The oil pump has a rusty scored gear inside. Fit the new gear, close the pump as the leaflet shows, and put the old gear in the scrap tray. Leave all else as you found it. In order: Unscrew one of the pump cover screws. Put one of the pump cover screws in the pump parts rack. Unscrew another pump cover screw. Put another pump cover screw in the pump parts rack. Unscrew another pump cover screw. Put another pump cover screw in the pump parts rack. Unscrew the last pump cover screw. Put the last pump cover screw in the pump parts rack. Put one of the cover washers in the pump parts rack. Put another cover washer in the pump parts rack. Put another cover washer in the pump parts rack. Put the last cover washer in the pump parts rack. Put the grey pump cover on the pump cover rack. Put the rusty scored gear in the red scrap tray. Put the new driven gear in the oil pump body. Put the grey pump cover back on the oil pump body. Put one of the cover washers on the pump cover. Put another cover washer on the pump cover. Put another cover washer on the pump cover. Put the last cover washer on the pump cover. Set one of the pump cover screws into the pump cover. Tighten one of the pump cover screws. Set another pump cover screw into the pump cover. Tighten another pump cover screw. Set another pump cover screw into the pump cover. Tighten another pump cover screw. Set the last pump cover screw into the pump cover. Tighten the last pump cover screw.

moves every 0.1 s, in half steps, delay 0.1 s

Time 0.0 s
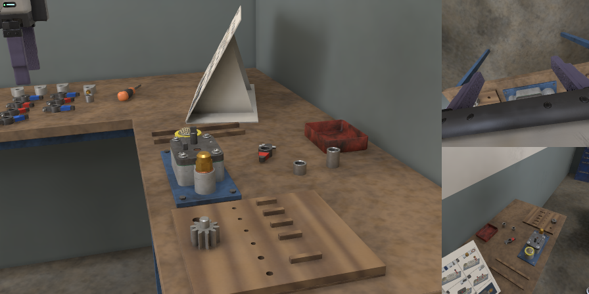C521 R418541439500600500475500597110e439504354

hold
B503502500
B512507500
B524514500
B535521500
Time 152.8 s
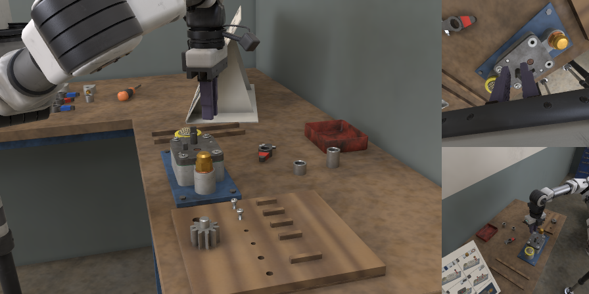C521 R491567461500600500468500405018e466513373

R487522546501600498500e545518533
R490534535501580498500e535518524
R495544524500556500500e520508518
R499544512500530500500
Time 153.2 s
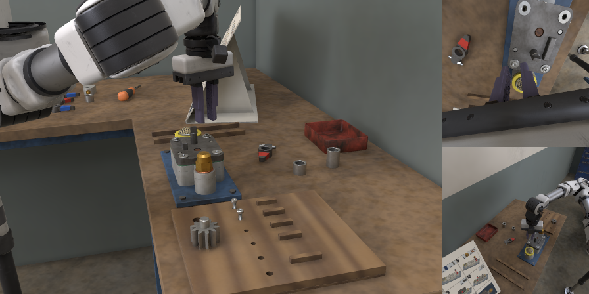C521 R489574470500600500415500447018e475516381

R499534504
R500522500
R500512500
hold
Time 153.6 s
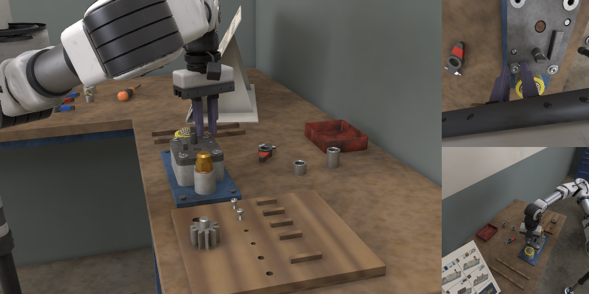C521 R489580471500600500413500451018e476517381

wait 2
R500502500
R500504500
hold
R500502500
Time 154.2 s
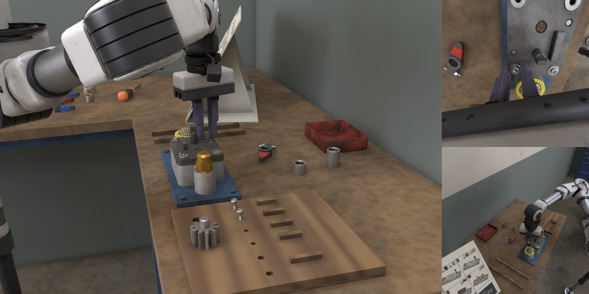C521 R489580471500600500413500451018e476517381

hold
hold
R500502500500500500482
hold
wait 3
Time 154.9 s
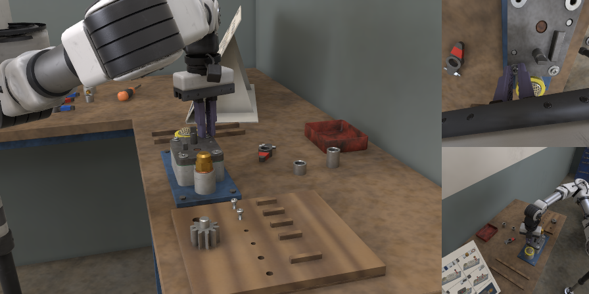C521 R489580471501600500413500450010e476517381

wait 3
R500502500500494500500
R500502500500484500500
R500500500500464500500
R500500500499442502500
R500500500499422502500
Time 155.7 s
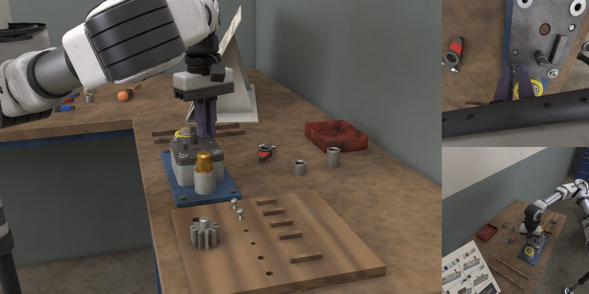C521 R489580471501600500420500440010e476519381

R500500500500404500500e515542498
R500500500500394500500e515548498
R500502500502390501500
R500502500502390501500
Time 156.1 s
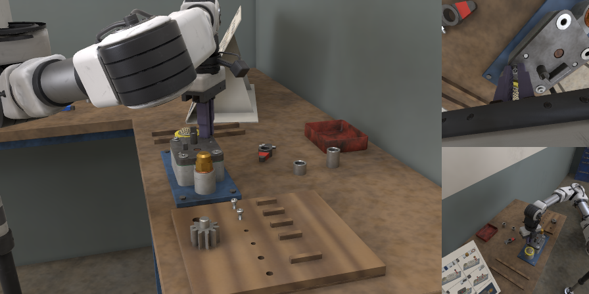C521 R489580471500600500474500403010e479527381

R500502500500392500500
R500502500500392500500
R500502500500390500500e504510501
R500502500500390500500e500500500
